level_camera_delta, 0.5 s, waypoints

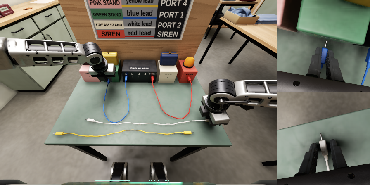R 321 431 197, 34 94 -1, -1 -1 -100, 26. L -167 390 416, 0 94 34, 100 0 -1, 11. Base. Head 0 50. Camera 446, 0 77 64, 100 0 0

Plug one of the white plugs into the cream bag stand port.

R500500500 L501499504500500500489 B500500500
